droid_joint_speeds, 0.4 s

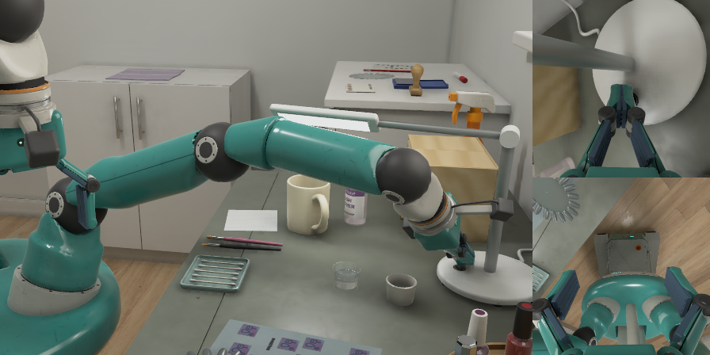R joints -39 45 39 -16 108 36, 480 33 935, 0 0 -100, 0 -100 0, 96. L joints 21 51 36 -62 73 16, 587 629 781, -1 70 -71, 48 -62 -62, 0. Torso joints 274. Camera 1049 -83 1189, -77 55 -33, 58 81 0

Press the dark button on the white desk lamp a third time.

[0.00, 0.00, 0.00, 0.00, 0.00, 0.00, 0.00, 0.00, 0.01, -0.04, 0.01, 0.01, -0.03, 1.00, 0.000]
